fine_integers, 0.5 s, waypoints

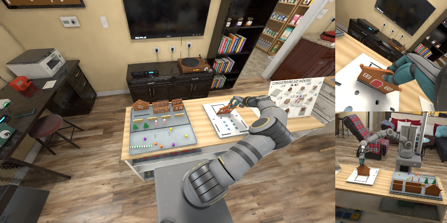R 490 -398 970, 19 20 -96, 98 -13 16, 2, tips 12 30 105, 20 43 106, 5 45 105. Base. Camera 16 144 1554, 64 -11 -76, -17 -98 0
49025,-39806,96969,-23027,-20576,-4256,209,1172,2959,10465,2040,4332,10595,477,4524,10529,0,0,0

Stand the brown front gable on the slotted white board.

49985,-40172,96557,-22606,-20308,-2912,0,1444,4508,9932,1808,3545,10307,451,3967,10263,1,-3,0
